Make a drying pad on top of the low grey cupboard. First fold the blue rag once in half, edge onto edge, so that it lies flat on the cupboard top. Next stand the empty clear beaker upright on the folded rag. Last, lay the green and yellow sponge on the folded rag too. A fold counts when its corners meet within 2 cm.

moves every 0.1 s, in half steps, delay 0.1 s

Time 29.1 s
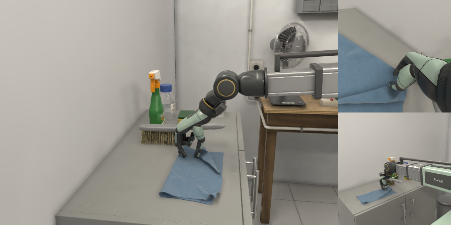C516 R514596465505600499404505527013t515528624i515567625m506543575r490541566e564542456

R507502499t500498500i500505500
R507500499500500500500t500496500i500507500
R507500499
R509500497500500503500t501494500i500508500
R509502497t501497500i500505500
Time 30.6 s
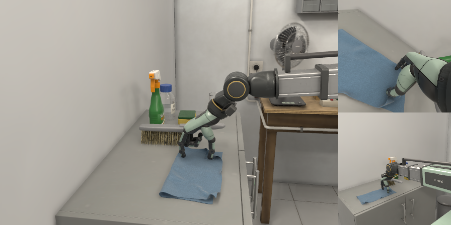C516 R519596464503600499404503527043t515509624i515590625m506543575r490541566e570543455

R507502499t500494500i500506500
R507502499t500497500i501504500
R507502499t500494500i501506500
R507502499t500496500i501504500
R507502499t500492500i500506500
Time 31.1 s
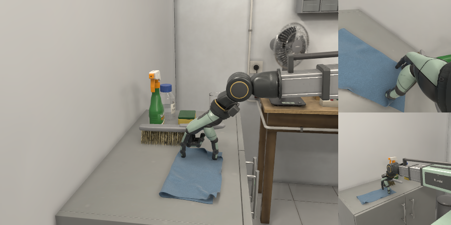C516 R521596463502600499404502527052t515503625i515596625m506543575r490541566e572543454

R507502499t500489499i500508498
Rt500492499
R501498499t500498500
R500480500i500501500
R499458499i500499500
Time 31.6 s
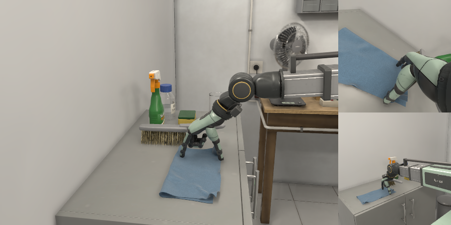C516 R522596463503600499404503527068t515491624i515606623m506543575r490541566e573542454

R493428493i500496501
R488408484501500501500i500496501
R482394476501500504500
R480394470
R481410474
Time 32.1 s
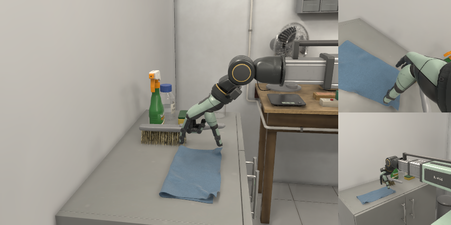C516 R521582461502600500404502527065t515492624i515602625m506543575r490541566e572531452

R485432478500500503500
R490460487
hold
hold
hold
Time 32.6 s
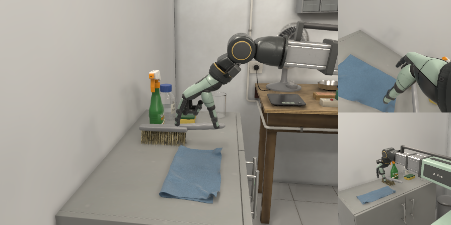C516 R518569456500600500404500527065t515492624i515601625m506543575r490541566e570521448

hold
R501506507500492500500t500503500i499494501
R502516514500484500500t500506500i499490501
R506532524500472500500t500508500i500488501
R508542531500464497500t500509500i500496500
R509548536500458497500t500505500i500497500
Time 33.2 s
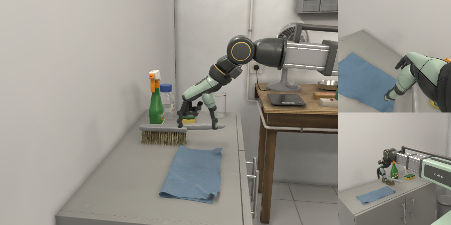C516 R518572459500600500401500517052t515500625i515590626m506543575r490541566e571524454

R508550537500454497500t500503500i500497500
R509552536499454499500t500503500
R506552533499456499500t500501500i500502500
R506558527499466499500t500504500i500497500m500500499
R505562520499478499500t500499500i500501500
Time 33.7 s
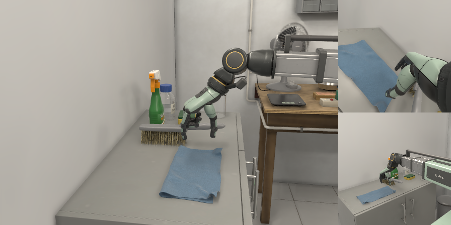C516 R520583466502600500401502485046t515505625i515588626m506543575r490541566e570533467

R503564511t500499500
R501558507t501507500i501495500m500500499r500500499
R500546503t501515499i501487499m500500497r500500497
R500532500t500498500i500502500m500500501r500499501
R503518500
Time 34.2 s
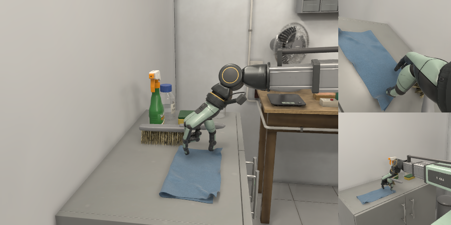C516 R521595468502600500402502478031t516515624i516579625m506543572r490541564e569543469

R504508502t499497500i499502500m500500502
R506504503t500500499i500501499
R506504503501500499500t500496499i500505499
R507504502t500491500i500510500
R507502502t500499500i500502500
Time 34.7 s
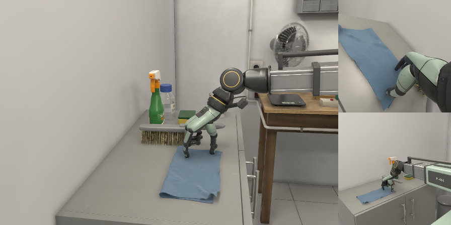C516 R522596468502600500402502478045t515506624i515588625m506543574r490540566e571543469

R507504502t500499500i500503500
R507504502t500497500i501503500
R507504502t500492500i501507500
R507504502t500496500i501501500
R506504503t500494500i501503500
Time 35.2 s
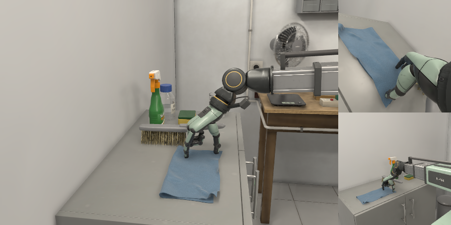C516 R523597468501600500402502478056t515499624i515597625m506543574r490540566e572543469

R506504503t500492500i501505500
Rt501489498i501507499
R501500501
R500482500t500499500
R500462500t500508502i500497501r500501499
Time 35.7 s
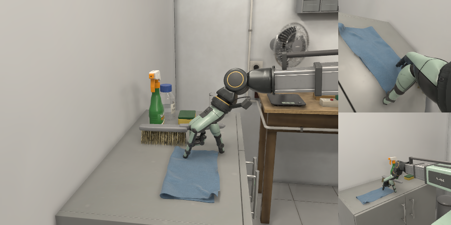C516 R524597469502600500402502478070t515489623i515603625m506543574r490540566e573543469

R496440493500504500500t500511503i500494502m500500497r500500497
R490428487500510500500t500501500i499500500m500501500r499500500
R484430477500522500500m500500501r500500501
R478438471500532500500
R475444465500540503500
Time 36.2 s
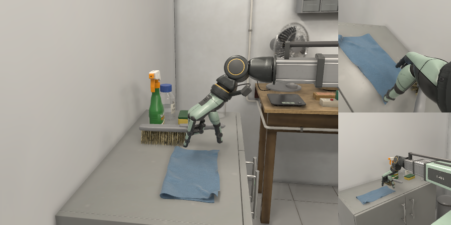C516 R523586467502600500401502483063t515494624i515601625m506544574r490540565e572534467

R474450461500542503500
R473450460500542503500
R474454461500538503500
R477462467500532503500
R484472477501524501500
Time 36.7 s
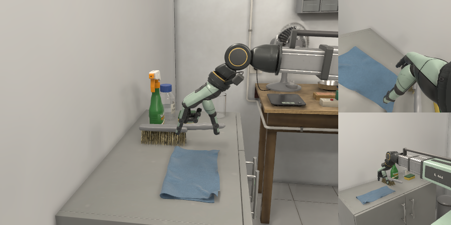C516 R517574458501600500401501515065t515492624i515601625m506543575r490540566e569524452

R489482488
R494490494500506500500
hold
hold
hold
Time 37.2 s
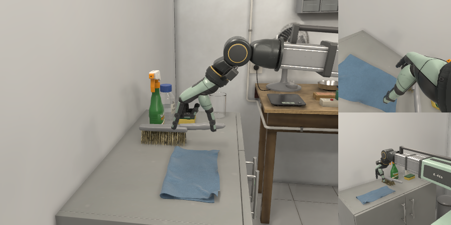C516 R516571456500600500403500523065t515492624i515601625m506543575r490540566e568523449

hold
hold
R499502501
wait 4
R499506487500508500500t500505500i500497500
R499512470500518500500t500509500i500494500
R498520449500530500500t500511500i500492500
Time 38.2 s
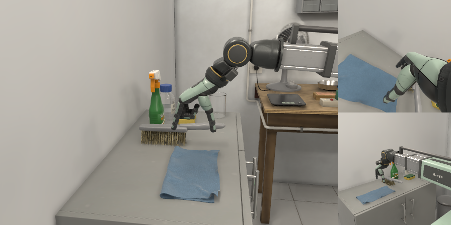C516 R515572455500600500403500525061t515496624i515599626m506543575r490540566e568524446

R497526433500538500500t500506500i500491500
R496530424499544499500t500505500i500495500
R496532418499546499500i500499500
R495532416499548499500t500507500i500496500m500500499
R496532418500548500500t500501500i500499500m500500499
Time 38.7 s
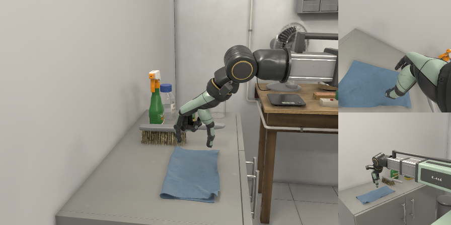C516 R515578440501600499414501551046t515506624i515590625m506543574r490540566e565529427

R496532418500548500500t500502500i500498500
R498536422499544499500t500498500m500500501
R497544436499536499500
R498552455499526499500
R498560474
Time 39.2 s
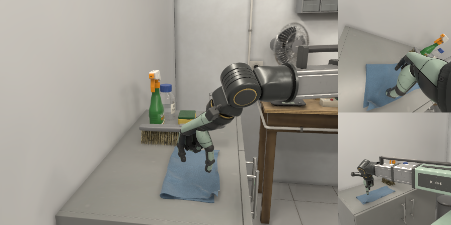C516 R514586424501600499434502575043t515507624i515587625m506543575r490540566e559536410

R499558487
R500548497
R500534500t500498500i500502500
Rt500497500
R501508499t500498500
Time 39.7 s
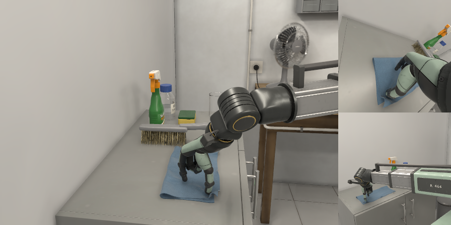C516 R514596422501600498437502578044t515506624i515587625m506543575r490540566e559543408

R503504497t500496500i501505500
R504504496t500499500i501503500
R504504496t500496500i501506500
R504504496t500498500i500503500
R504504496t500494500i500506500
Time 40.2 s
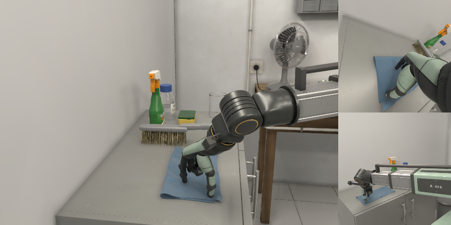C516 R515596421500600499437501578050t515503624i515592625m506543575r490540566e559543407

R504504496t500496500i500504500
R504504496t500492500i500506500
R503504497
R503506497t500492499i501507499
R503506497i501506498
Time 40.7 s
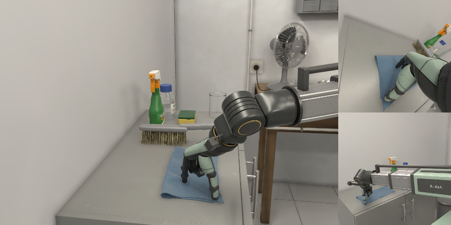C516 R516597420500600499437501578064t515494624i515600625m506543575r490540566e560544406

Rt500499500
R501500499
R500480500
R499458501t500502501i500501500
R497434511499494499500t500506502i500495502m500500498r500500499
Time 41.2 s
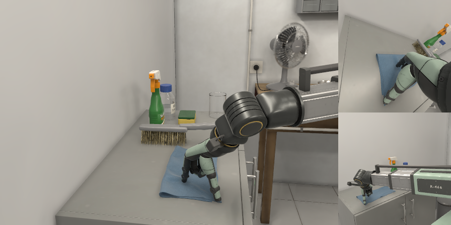C516 R516596419501600499437501578067t515491624i515603625m506543575r490540566e561543405

R497424523500484500500t500510502i500491502m500500497r500500497
R495428538500472500500t500499500i500499500m499500500r500500501
R493438548501462501500m500500501
R490446556501456501500r500500502
R490448559501454501500
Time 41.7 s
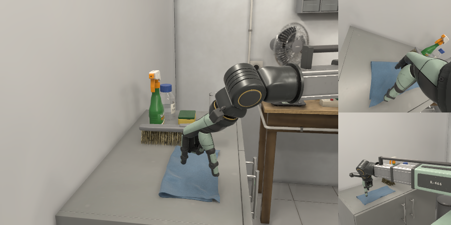C516 R516583424501600499428502569060t515495625i516595627m506543574r490540566e562532412

R490450559501454501500
R492452558501456501500
R493460548501462501500
R495468538500472503500
R495480524500484503500
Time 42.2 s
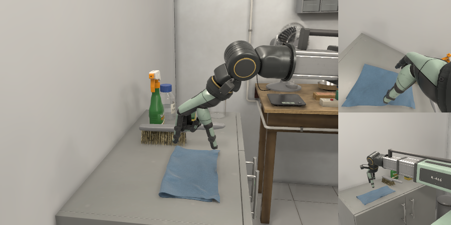C516 R514572436501600500409500540062t515493624i515596626m506544574r490540566e565523430

hold
hold
hold
hold
Ri500505499m500500501
Rt500499499i501506498m499501510r500499505
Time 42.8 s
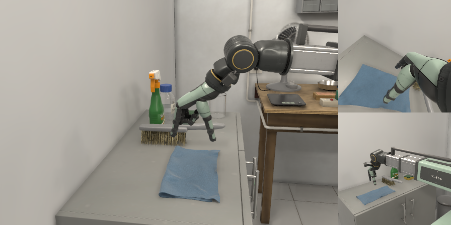C516 R513570439499600500407499536063t515493624i515597626m506544574r490540566e565522432

Rt500497499i503507498m498513534r499502526
Rt500496499i505505499m498541547r497529550
Rt500496499i504504499m499554537r496557547
Rm500541515r498555525
Ri501500500m500519501r501533504
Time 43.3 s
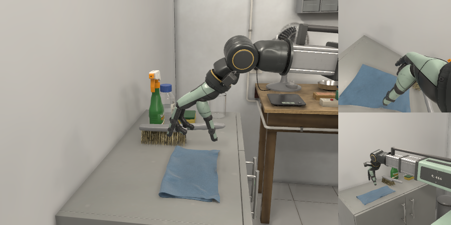C516 R513570439499600500407499536094t515488623i520605624m504590626r487581623e565522432

Rm500512499r501515498
Rr500509498
R500498503
R505494520
R513488543
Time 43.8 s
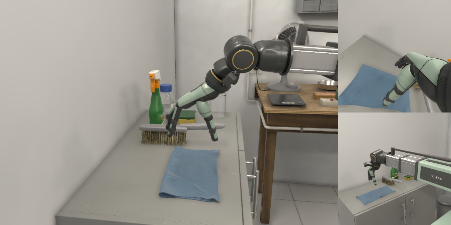C516 R513570439499600500407499536096t515488623i521604625m504606626r487606622e565522432

R522480576
R529474603499502499500
R532470621
R535470627501504499500
R536472628
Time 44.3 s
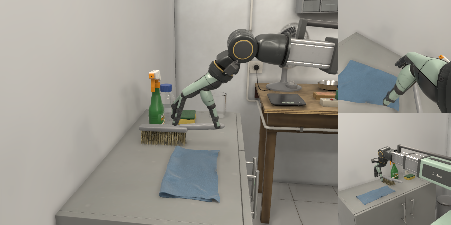C516 R518566454500600500407500537096t515488623i521604625m504606625r487606621e569519444

R538476630501504499500
R536480631500504500500
R538486632500504500500
R538488632
R538490632501504499500
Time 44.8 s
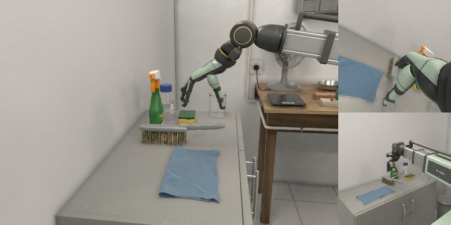C516 R525562481500600500408500539096t515488623i521604625m504606625r487606621e575515466

R536492631
R536492631501504499500
R536492631
R538492632501504501500
R538494632
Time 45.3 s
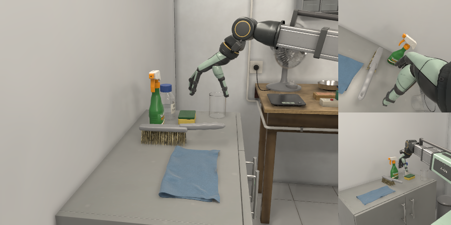C516 R534560511500600500409501541096t515488623i521604625m504606625r487606621e582513493

R536496631500504500500
R535500630
R534506625501504499500
R532512618
R533518613
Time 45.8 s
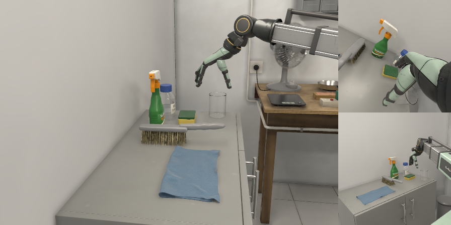C516 R542560538500600500410500543096t515488623i521604625m504606625r487606621e587513516

R531524608
R530528604
R526526591
R521522574
R513514548
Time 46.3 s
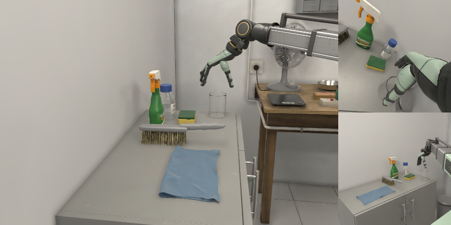C516 R548565560500600500410500543096t515488623i521604625m504606625r487606621e591517534

hold
hold
hold
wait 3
R497498497
hold
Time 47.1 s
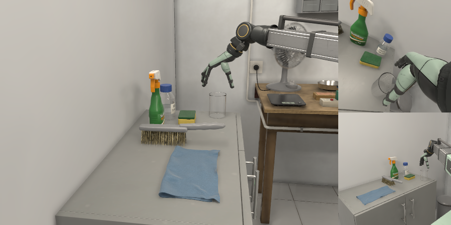C516 R549566564500600500410500544096t515488623i521604625m504606625r487606621e591518536

hold
hold
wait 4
R500520500t500503501i500498500m500496500r500496500
R500540497t500508502m500499500r500494500
R500558497t500513503i500497501m500498500r500495500
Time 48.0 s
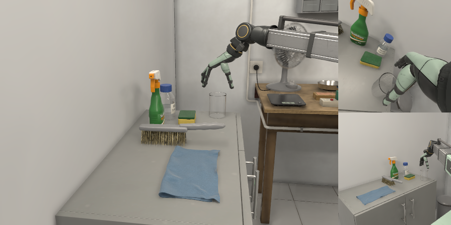C516 R549568564500600500410500544096t515490623i521601626m504604625r487604621e591519536

R500564497t500503500i500502499m500498500r500499500
R499558499i500501499m500496500r500499500
R499550499t500498500i500504499m500499500
R499530499t500507501i500501499m500498500
Rt500499500i500504499m500498500
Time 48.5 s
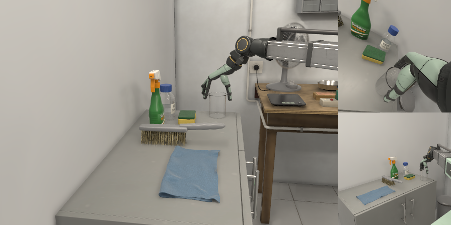C516 R549580564500600500410500544090t515495625i521599626m504602625r487600621e591529536

R500504500t500499500i500503499m500499500
Rt500503500i500499500m500498500r500496500
Rt500501499i500498500m500497500
Rt500501499m500495500r500494500
Rt500501499m500495500r500494500
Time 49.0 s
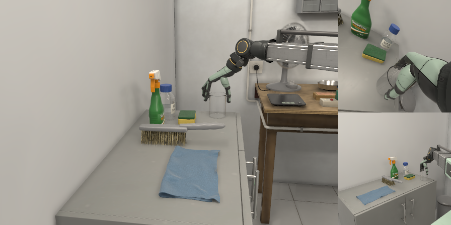C516 R549581564500600500410500544083t515498625i521595627m504597625r487596621e592531536

Rt500504500m500495500r500494500
Rt500505500m500495500r500494500
Rt500505500m500495500r500494500
Rt500505500i500509498m500495500r500494500
Rt500505500m500495500r500495500
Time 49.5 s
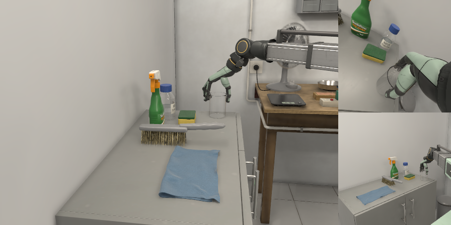C516 R549581564500600500410500544073t515505624i521597627m504589625r487585621e592531536

Rt500505500m500495500r500495500
Rt500499500m500495500r500495500
Rt500504500i500499500m500499500r500508500
Rt500511500i500496501m500498499
Rt501517499i500494501m500497499
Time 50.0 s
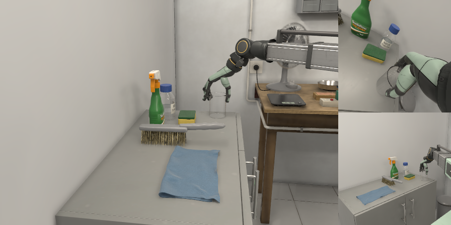C516 R549581564500600500410500544069t515508624i520597627m504587625r487588621e592531536

R499496499t500513499m500495499
R499480499t500513499i500498500m500492499r500499500
R500464500i500499500
R500452500
R500452500i500501500
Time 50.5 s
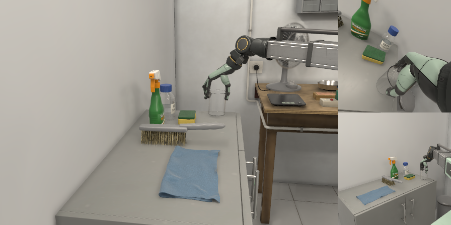C516 R549577564500600500410500544066t515509624i520594627m504587625r488589621e592527536

R499464499
hold
hold
Ri500498500m500491499
hold
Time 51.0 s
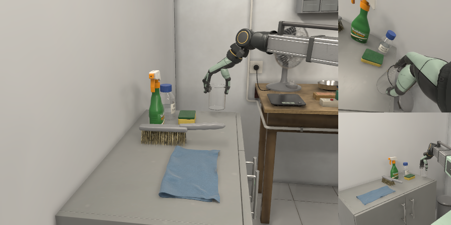C516 R549572564500600500410500544066t516510624i521595627m504588625r488589621e591523536

R499498501
hold
Rt499512499i500499500m501490499r500499500
hold
R500498500
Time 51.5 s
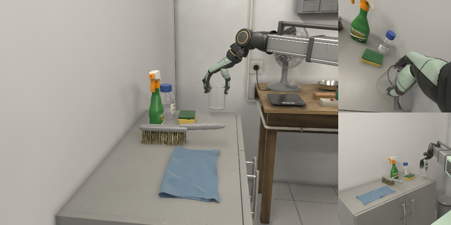C516 R549572564500600500410500544065t516511624i520593627m504588625r488588621e591523536

hold
hold
R496480490
R492458477500498500500
R486430456500496500500
R480414436500494500500
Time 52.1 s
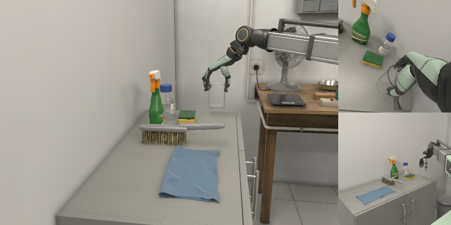C516 R548568562500600500410500543065t515511624i520592627m504588625r488588621e591521535

R474414412500492500500
R470426393500492500500
R465450376499492501500
R462472368499492501500
R462490365500492500500
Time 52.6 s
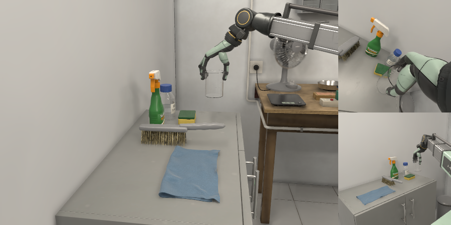C516 R543554542500600500408500538065t515511624i520592627m504588625r488588621e588508520

R461496363500492500500t498512499
R461498363
R460498362497494500500
R461498363497492500500
R460498362499492501500
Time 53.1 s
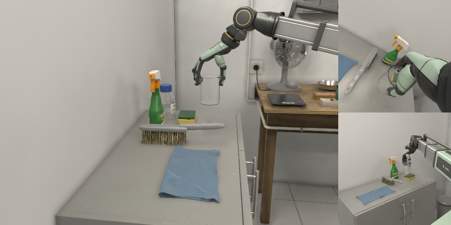C516 R533553510500600500406500533065t514511624i520592627m504589625r488588621e581507491

R461498363500492500500
R461500363500492500500
R461502363
R461506363499494501500
R461512363499492501500
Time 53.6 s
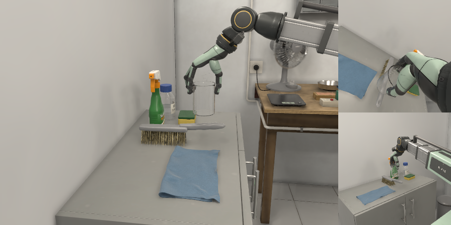C516 R525553481500600501404500529065t514511624i520592627m504589625r488588621e575508468

R461520366499492501500
R461528366497492500500
R462536368497492500500
R462542370500492500500
R464546372500492500500
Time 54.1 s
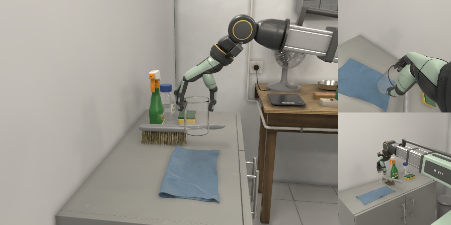C516 R518559456500600500403500524065t514511624i520592627m504589625r488588621e570512451

R462548373
R466552378499494501500
R471564403499494501500
R482574434
R491566467
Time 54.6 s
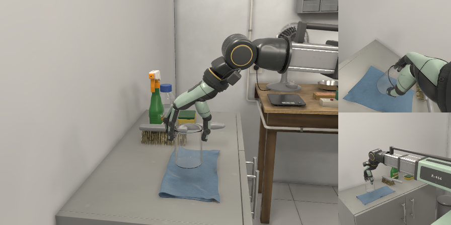C516 R511570431500600501402500519065t514511624i520592627m504589625r488588621e564521430

R498552486
R500534497
R499524501
hold
R500506503
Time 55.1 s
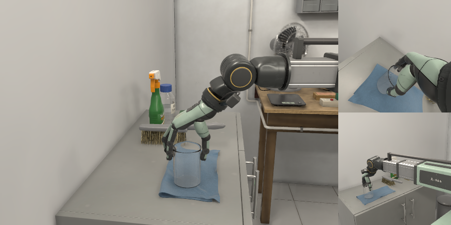C516 R510580428500600500402500519065t514511624i520592627m504589625r488588621e563530427

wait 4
R501500501
Rt500512499
hold
hold
Rt500509499m500492499
Rt500503500m500497500
Rt500499500m500500501
Ri500501500m500501500r500501500
Rt500499500i500502500r500502500
